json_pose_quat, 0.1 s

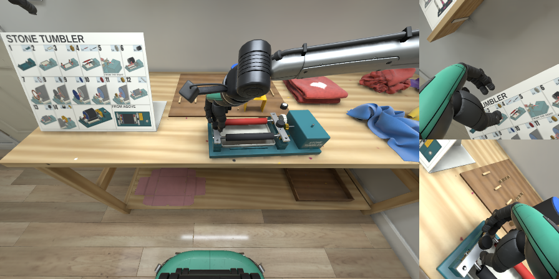R 514 -17 82, 0 0 -100, 94 35 0, 32, tips 9 21 123, 25 67 125, 7 70 126, -10 41 58, -22 41 52. L 574 335 352, 48 9 -87, -86 -15 -49, 38, tips 15 -20 125, 24 -73 125, 6 -73 125, -10 -40 66, -21 -39 59. Base. Head 0 34. Camera 201 0 373, 65 0 -76, 0 -100 0
{"right": {"position": [0.514, -0.017, 0.082], "rotation": [0.003, -0.571, -0.821, 0.000], "gripper": 0.032, "thumb": [0.009, 0.021, 0.123], "index": [0.025, 0.067, 0.125], "middle": [0.007, 0.070, 0.126], "ring": [-0.010, 0.041, 0.058], "little": [-0.022, 0.041, 0.052]}, "left": {"position": [0.574, 0.335, 0.352], "rotation": [0.197, -0.742, 0.621, -0.160], "gripper": 0.038, "thumb": [0.015, -0.020, 0.125], "index": [0.024, -0.073, 0.125], "middle": [0.006, -0.073, 0.125], "ring": [-0.010, -0.040, 0.066], "little": [-0.021, -0.039, 0.059]}, "base": [0.000, 0.000, 0.000], "head": [0.001, 0.600]}

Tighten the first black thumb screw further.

{"right": {"position": [0.514, -0.017, 0.100], "gripper": 0.035, "thumb": [0.014, 0.022, 0.124], "index": [0.024, 0.070, 0.126], "middle": [0.006, 0.072, 0.126], "ring": [-0.010, 0.040, 0.064], "little": [-0.022, 0.040, 0.056]}, "left": {"position": [0.574, 0.336, 0.353], "middle": [0.006, -0.074, 0.125]}}
